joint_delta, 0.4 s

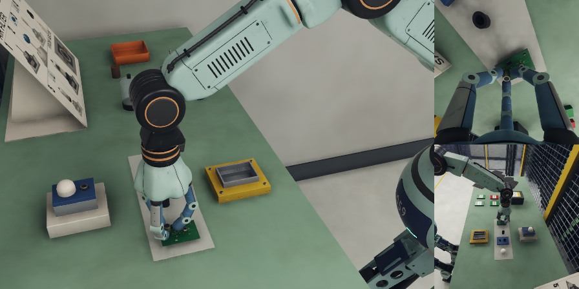R joints -10 38 74 -2 58 -119, 576 109 34, 1 0 -100, -65 76 0, 17, tips 0 -16 147, 15 8 147, -15 8 147. Torso joints 246. Base. Camera 552 716 620, -9 -82 -57, -99 12 -1

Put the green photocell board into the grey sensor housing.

R500500500500500500483t500504500i493496500m505497500 B500500500
